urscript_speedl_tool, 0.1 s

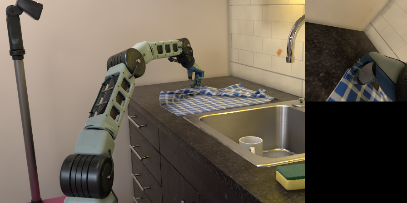R 178 404 1988, -2 100 -2, 76 3 65, 10, tips 12 26 105, 20 48 106, 5 49 105, -8 34 56, -18 33 50. Camera 1328, -1 23 97, 100 6 0

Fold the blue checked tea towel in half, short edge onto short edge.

speedl(in_tool([-0.004, 0.006, -0.003, 0.00, 0.00, 0.00]), a=5)
rq_move(255)
set_thumb([0.008, 0.019, -0.007])
set_index([0.001, -0.027, 0.002])
set_middle([0.000, -0.013, 0.002])
set_ring([0.000, 0.000, 0.000])
set_little([0.000, 0.000, 0.000])
